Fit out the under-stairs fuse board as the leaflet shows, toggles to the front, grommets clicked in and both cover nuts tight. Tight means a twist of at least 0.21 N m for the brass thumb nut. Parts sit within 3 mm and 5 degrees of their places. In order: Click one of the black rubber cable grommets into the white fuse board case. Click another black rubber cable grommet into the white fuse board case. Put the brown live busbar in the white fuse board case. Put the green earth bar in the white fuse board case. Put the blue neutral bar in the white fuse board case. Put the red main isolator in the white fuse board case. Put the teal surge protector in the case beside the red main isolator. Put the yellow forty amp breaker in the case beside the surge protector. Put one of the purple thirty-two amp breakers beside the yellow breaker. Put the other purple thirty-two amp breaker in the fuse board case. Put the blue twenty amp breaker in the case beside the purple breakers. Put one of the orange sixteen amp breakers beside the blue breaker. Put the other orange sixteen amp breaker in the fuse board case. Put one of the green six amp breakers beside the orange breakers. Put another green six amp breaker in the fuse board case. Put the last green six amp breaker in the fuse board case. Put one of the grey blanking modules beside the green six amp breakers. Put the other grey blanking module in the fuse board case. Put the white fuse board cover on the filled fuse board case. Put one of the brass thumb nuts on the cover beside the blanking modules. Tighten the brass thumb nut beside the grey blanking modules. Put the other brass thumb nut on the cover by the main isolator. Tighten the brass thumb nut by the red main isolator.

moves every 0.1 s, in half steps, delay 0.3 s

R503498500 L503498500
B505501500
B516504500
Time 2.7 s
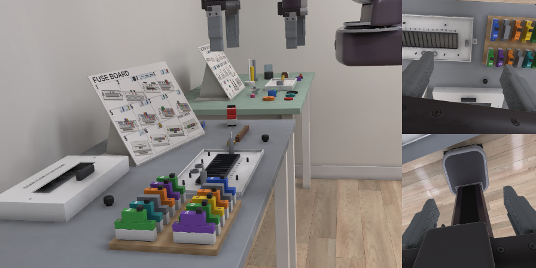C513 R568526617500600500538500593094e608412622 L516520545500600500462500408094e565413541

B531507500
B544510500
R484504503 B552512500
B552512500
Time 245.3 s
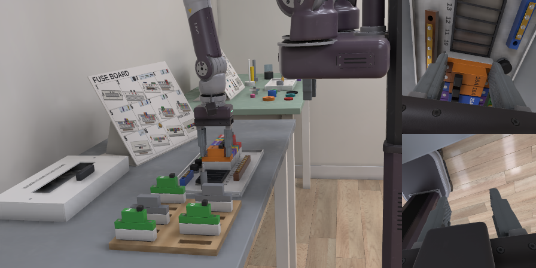C513 R591576692500600500539500592058e592449684 L508591583500600500403500525058e504464585

L502492499500500500504
L502484499
L503474497
L502464496
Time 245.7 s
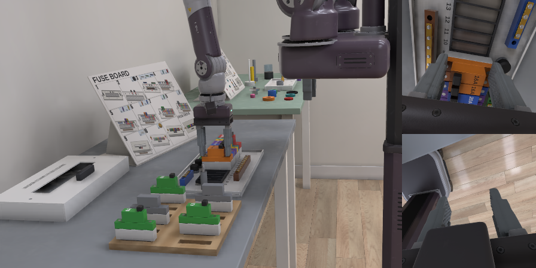C513 R591576692500600500539500592058e592449684 L507591583500600500403500525062e504464585

L499452490
L494446481
L481460461
L468482440
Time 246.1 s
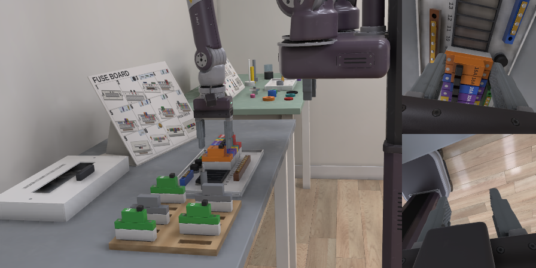C513 R591576693500600499539501592058e592449684 L507585583500600500403500525062e506459584

L464496428
L462498424
L461498422
L461498425
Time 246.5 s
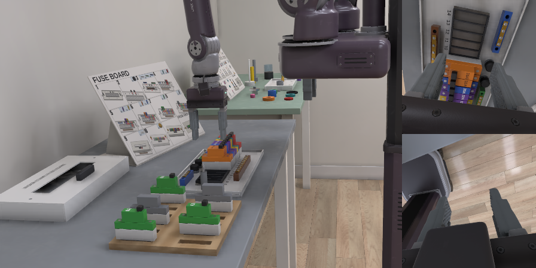C513 R591576692500600499539501592058e592449684 L503578574500600501403500525062e504451574

L461498428498500501500
L459500427
L461500425
L464500425
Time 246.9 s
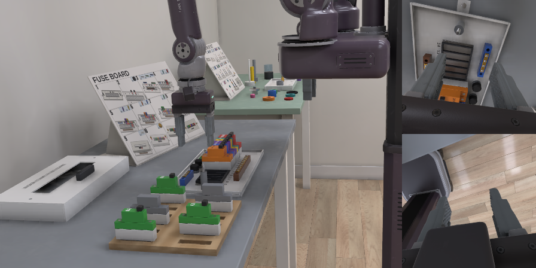C513 R591576692500600499539501592058e592449684 L493578556501600501403500525062e496451555

L464500428
L464500428e481502436
L463504434
L465508442
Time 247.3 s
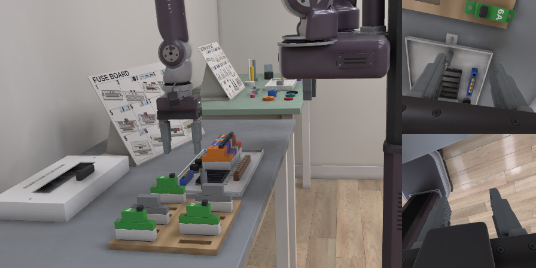C513 R591576692500600500539501592058e592449684 L486578541500600500403500525062e493452541

L473518454
L482534470
L490548485
L495546494e492548494
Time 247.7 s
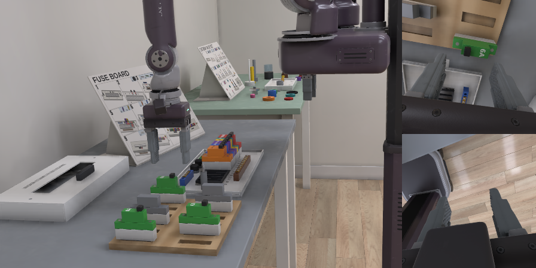C513 R591576692500600500539501592058e592449684 L481580530500600500403500525062e490453532

L497538500
L501526502
L503514500
L502508499
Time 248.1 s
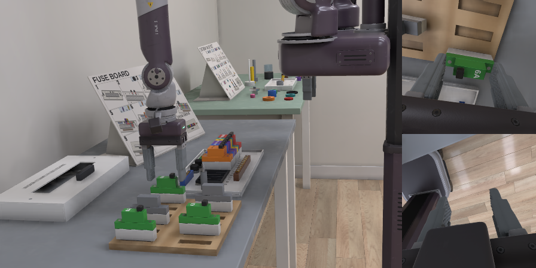C513 R591576692500600500539500592058e592449684 L479590528500600500403500525062e487462529

Le513504502
Le514502504
Le513500502
hold
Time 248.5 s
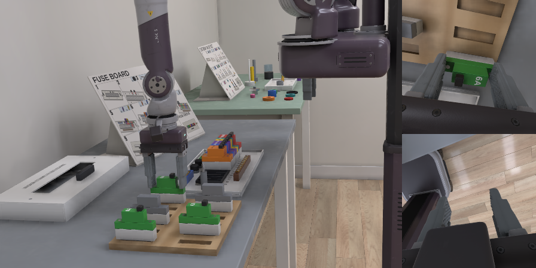C513 R591576692500600500539500592058e592449684 L479593528500600500403500525062e486466529

hold
L502498499500500500460
L502498499500500500460
L500498500500500500460
L500498500500500500490
L502498499500500500490
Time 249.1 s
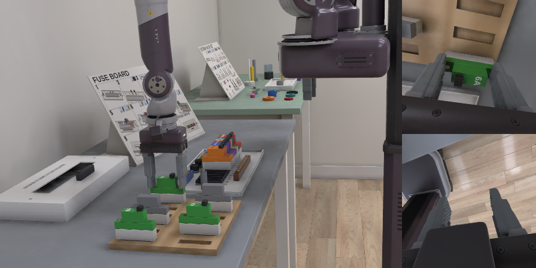C513 R591576692500600500539500592058e592449684 L479593528500600500403500525044e486466529

L502498499500500500490
hold
hold
hold
hold
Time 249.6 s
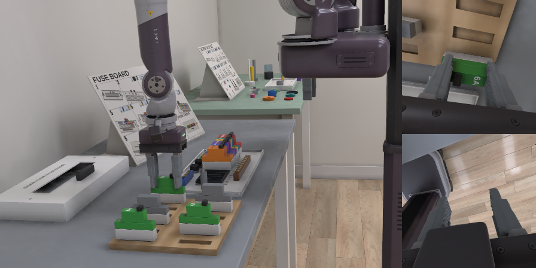C513 R591576692500600500539500592058e592449684 L478593528500600500403500525044e486466529

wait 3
L503498500
hold
L503498500
hold
hold
L502494499
L502490499
L502480499
L501474502
L504466507
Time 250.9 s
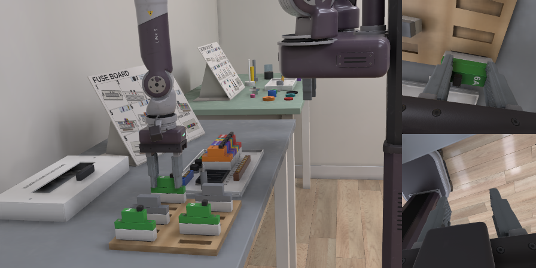C513 R591576692500600500539500592058e592449684 L478592528500600500403500525044e487466529

L506464516
L508474530
L510488545
L514498552
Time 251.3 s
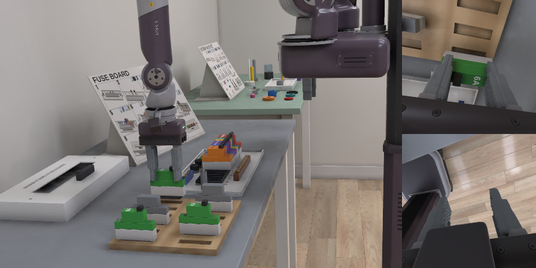C513 R591576692500600500539500592058e592449684 L478586529500600500403500525044e489459531

L512500553
L513500555
L515498553
L516498552
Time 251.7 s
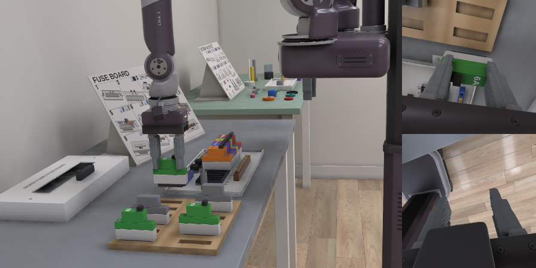C513 R591576692500600500539500592058e592449684 L480584537500600500403500525044e489458537

L516500552
L516500552
L518500551
L524498548
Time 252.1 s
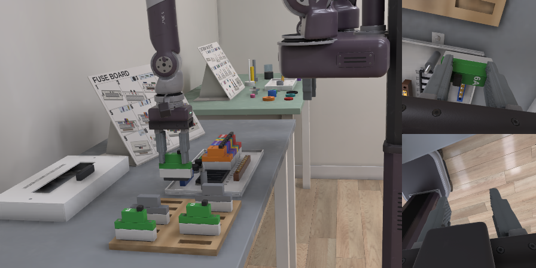C513 R591576692500600500539500592058e592449684 L483584549500600500403500525044e490458548

L530496543
L537496536
L543498531
L548498527
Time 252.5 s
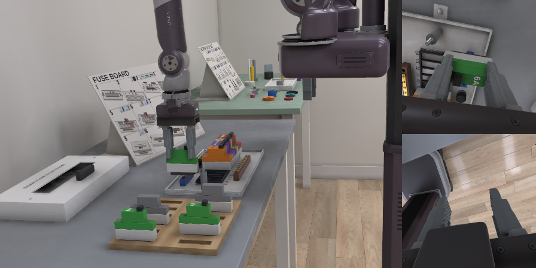C513 R591576692500600500539500592058e592449684 L486585560500600500403500525044e492458559

L549498526
L548498527
L546500529
L538502531
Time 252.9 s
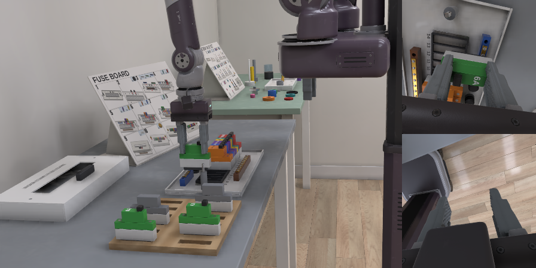C513 R591576692500600500539500592058e592449684 L496584569500600500403500525044e497457570

L531506529
L518512521
L508518515
L502516506
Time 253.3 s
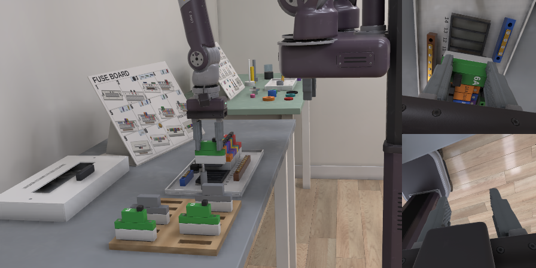C513 R591576693500600500539500592058e592449684 L504585574500600500403500525044e501458576

L500510500
hold
hold
hold
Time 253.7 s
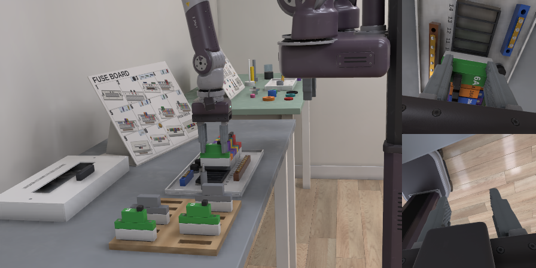C513 R591576693500600500539500592058e592449684 L506588578500600500403501525044e502461581

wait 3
L500498497
hold
hold
L500500497
L500504500
L498506501
L498504501
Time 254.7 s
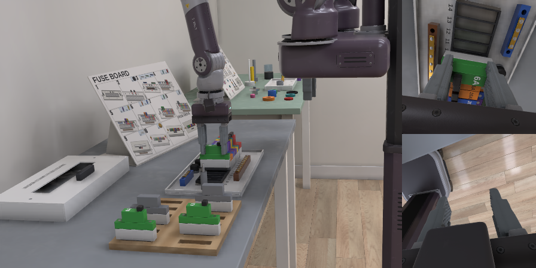C513 R591576693500600500539500592058e592449684 L506589578500600500403500525044e502462581

L502504499
L503504497
L500506497
L500504497
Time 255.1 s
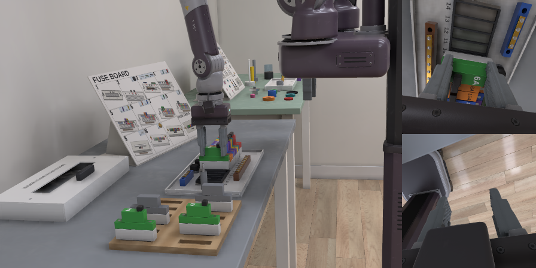C513 R591576693500600500539500592058e592449684 L506590579500600500403500525044e502463582

L500504497
L500504497
L500504497
L500506497
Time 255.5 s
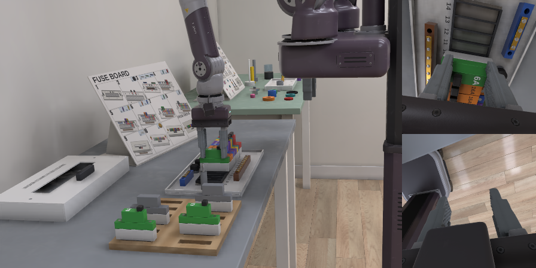C513 R591576693500600500539500592058e592449684 L506592579501600500403501525044e501465582

L500508497
L500498497
hold
hold
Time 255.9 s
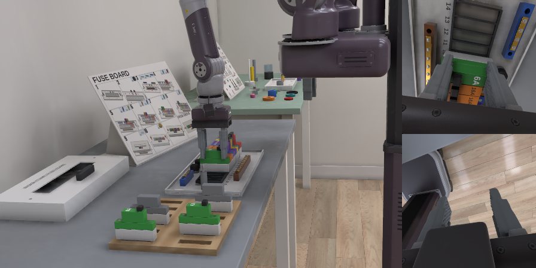C513 R591576692500600500539501592058e592449684 L506592579500600500403500525044e501465582

hold
hold
hold
L500496497501500502514
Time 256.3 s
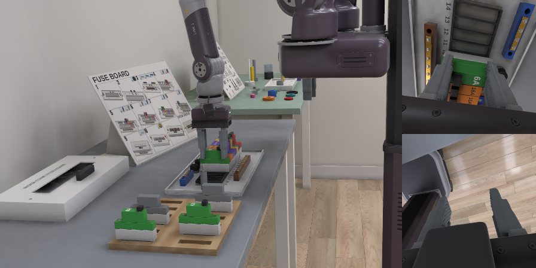C513 R591576693500600500539500592058e592449684 L506592579501600500403501525044e501465582

L500494497
L502492499
L503494497
hold
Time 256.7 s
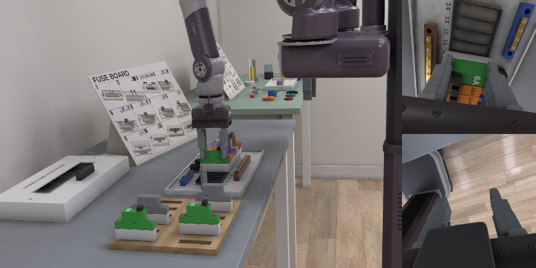C513 R591576693500600500539500592058e592449684 L506591579500600501403500525058e501464581

hold
hold
L502494496500500500504
L500486497
L500474497
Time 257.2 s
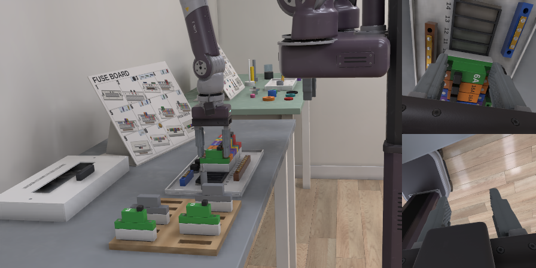C513 R591576693500600500539500592058e592449684 L506591579500600501403500525058e501464582

L502464496
L499454487
L499450474
L498464449
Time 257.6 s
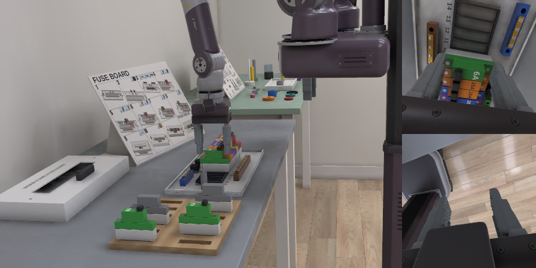C513 R591576693500600500539500592058e592449684 L506588579500600500403500525062e502461581

L498484428
L494496417
L491498414
L494500415
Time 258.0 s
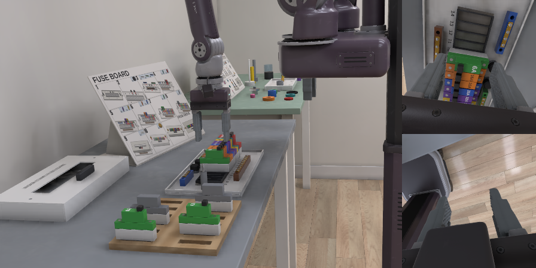C513 R591576693500600499539501592058e592449684 L506579574500600501403500525062e503452574

L494498417
L494498417
L493500416
L494500417
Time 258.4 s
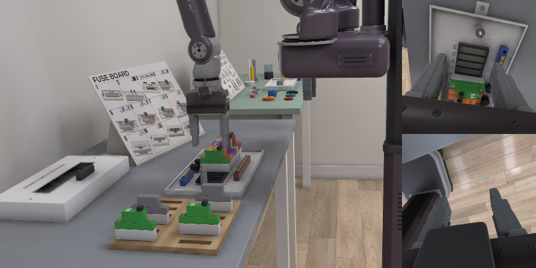C513 R591576692500600499539501592058e592449684 L504578556500600501403500525062e497452557

L493500419
L493500419
L494502417
L493502416
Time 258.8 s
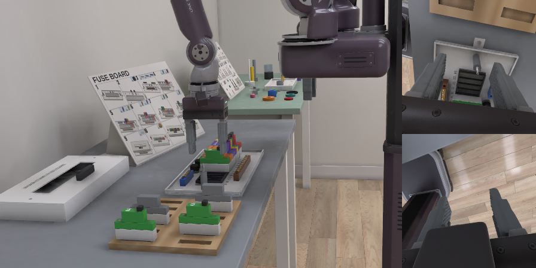C513 R591576692500600500539501592058e592449684 L502578539500600501403500525062e494452538

L493500416
L494500417
L496500416
L494500417
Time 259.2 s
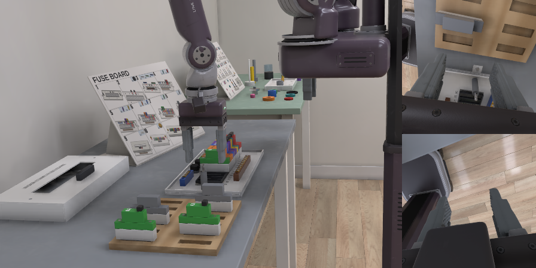C513 R591576692500600500539501592058e592449684 L501578522500600501403500525062e497452520

L491500417
L491500420497500500500
L493500419
L490504419
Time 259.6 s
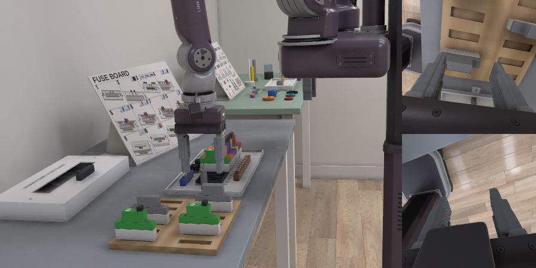C513 R591576692500600500539500592058e592449684 L500579505500600501403500525062e502452506

L491514423
L493534450
L497552479
L500554494
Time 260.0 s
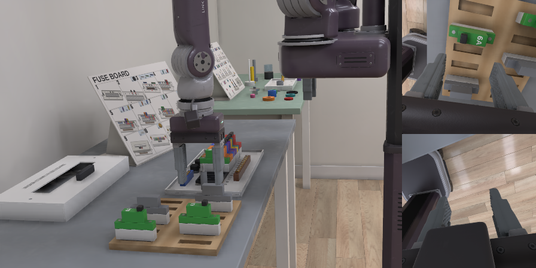C513 R591576692500600500539500592058e592449684 L498579489500600500403500525062e507453495

L501544502
L501530502
L500518500
L500508500
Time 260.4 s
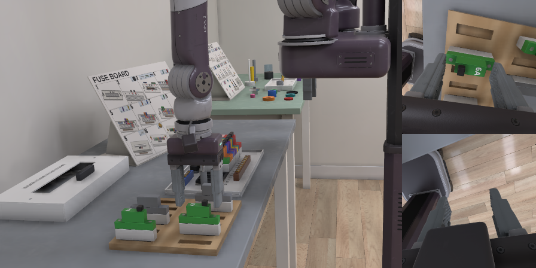C513 R591576692500600500539500592058e592449684 L497590482500600500403500525062e505464489

hold
hold
hold
hold
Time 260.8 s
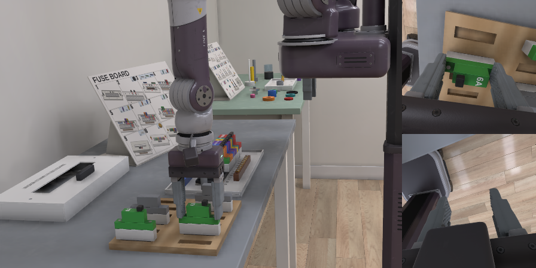C513 R591576692500600500539500592058e592449684 L497593482500600500403500525062e505467489

hold
hold
L501500502
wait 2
L498500501500500500460
L497500500500500500460
L497500500500500500460
L500500500500500500490
L500500500500500500490
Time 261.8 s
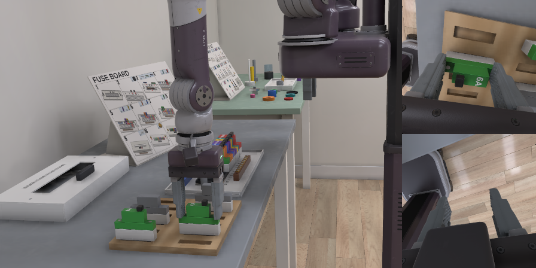C513 R591576692500600500539500592058e592449684 L497593482500600500403500525062e505467489

L500500500500500500490
hold
hold
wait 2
L503496500
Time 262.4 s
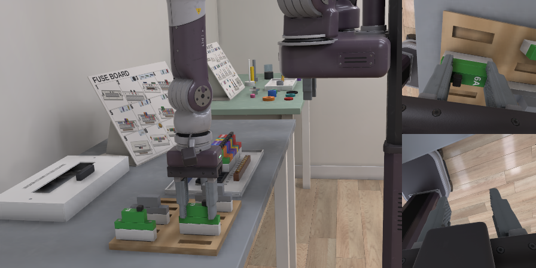C513 R591576692500600500539500592058e592449684 L497593482500600500403500525044e504467489

L503492500
L500482500
L500472500
L500460500
L501452502
L501448502
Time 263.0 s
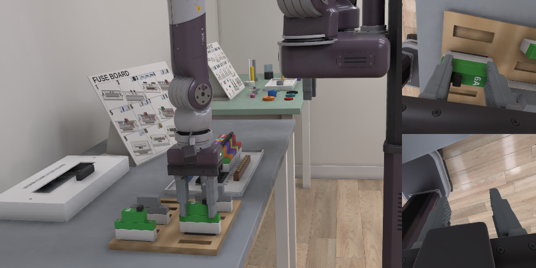C513 R591576692500600500539500592058e592449684 L496591482500600500403500525044e505464490

L501446502
L502444506
L502450514
L504468531
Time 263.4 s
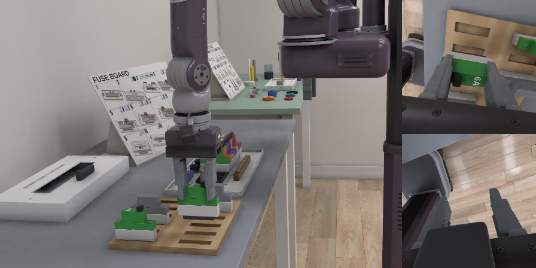C513 R591576692500600500539500592058e592449684 L496582482500600500403500525044e507457492

L505488549
L508498557
L508498557
L509500556
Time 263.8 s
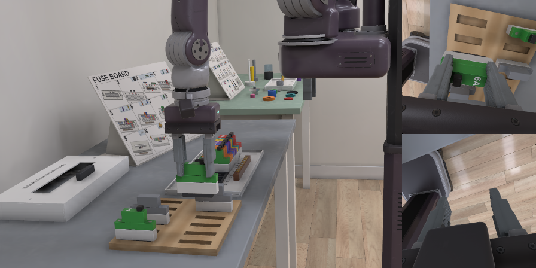C513 R591576692500600500539500592058e592449684 L497573487500600500403500525044e509447498

L509500556
L509498559
L508498557
L505498554
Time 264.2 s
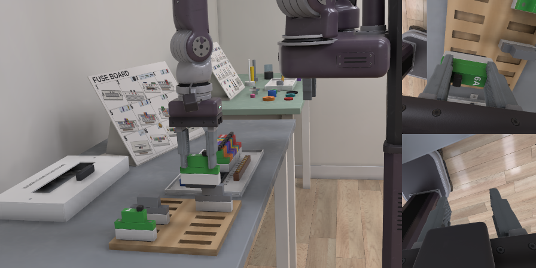C513 R591576692500600500539500592058e592449684 L498573498500600500403500525044e507446503

L506498556
L506498556
L506498556
L506500556
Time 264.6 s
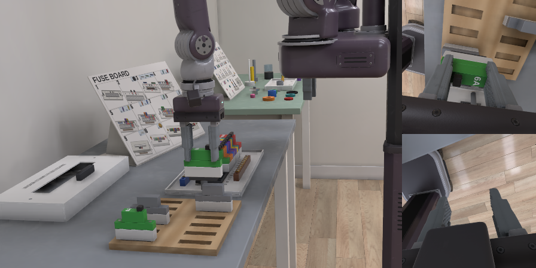C513 R591576692500600500539500592058e592449684 L499573510500600499403500525044e503446512

L505500554
L505498554
L505498554
L506498553
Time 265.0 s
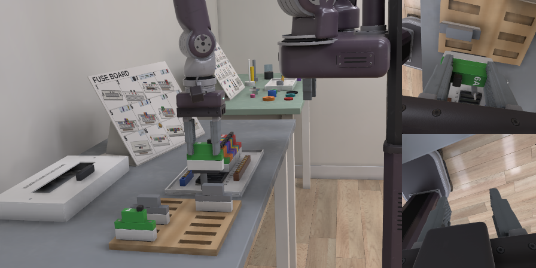C513 R591576692500600500539500592058e592449684 L501573522500600499403500525044e500446522

L506498553
L505498554
L505498557
L505498557
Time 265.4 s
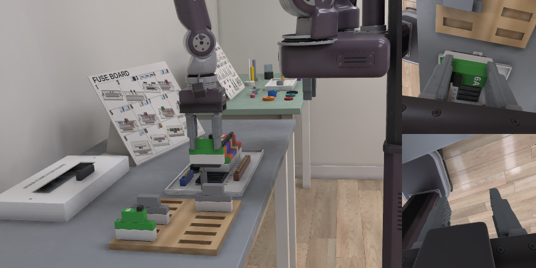C513 R591576692500600500539500592058e592449684 L502573533500600499403500525044e498446533

L506498556
L506498556
L506498556
L506498553
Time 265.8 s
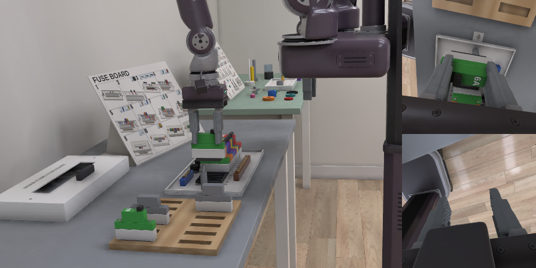C513 R591576692500600500539500592058e592449684 L503573546500600499403500525044e499446546

L506498553
L506496556
L506498556
L505506551
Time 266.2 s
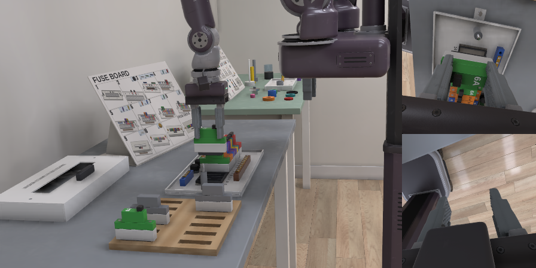C513 R591576692500600500539500592058e592449684 L504573557500600499403500525044e502446559

L504518544
L501532528
L501546513
L498550504
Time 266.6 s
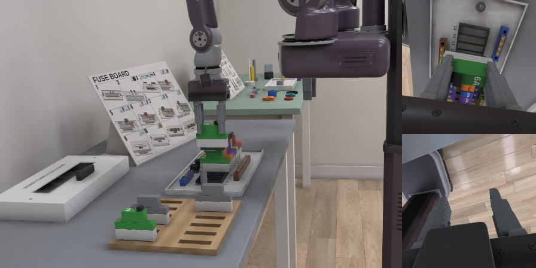C513 R591576693500600500539500592058e592449684 L505573569500600499403500525044e506446569

L498546501
L500536500
L503528500
L504518499
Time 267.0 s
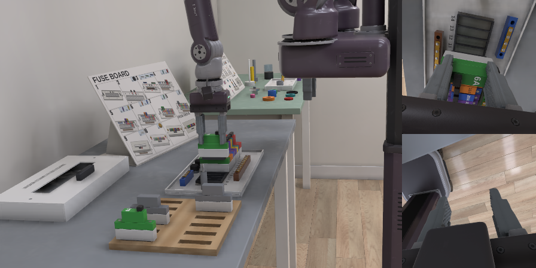C513 R591576693500600500539500592058e592449684 L505582574500600499403500525044e503455575

L502510499
hold
L500500497
hold
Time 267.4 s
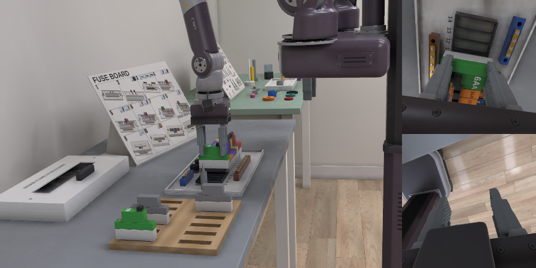C513 R591576693500600500539500592058e592449684 L506589574500600500403500525044e501462577

hold
hold
hold
hold
L502498496
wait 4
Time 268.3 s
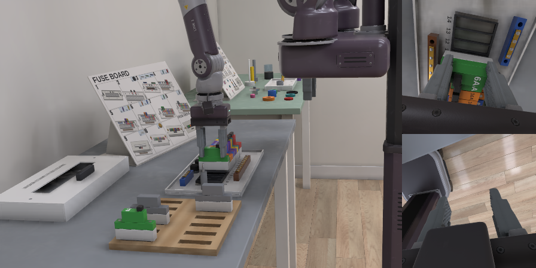C513 R591576693500600500539500592058e592449684 L505589574500600500403500525044e501463577

L500502500
L498504501
L498504501
L500504500
L500506500
L502506499
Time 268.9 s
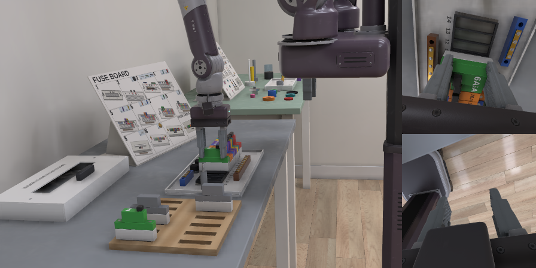C513 R591576692500600500539500592058e592449684 L505590574500600500403500525044e500463577

L503506497
L502506496
L500504497
L500506497
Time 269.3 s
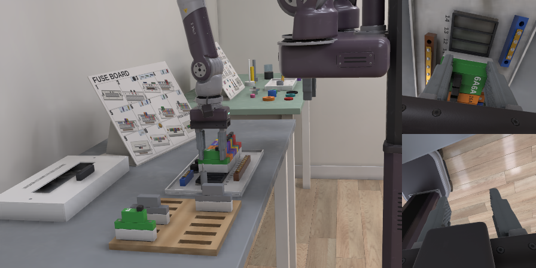C513 R591576693500600500539500592058e592449684 L505592575500600500403500525044e500465578

L500508497
L500498497
hold
hold
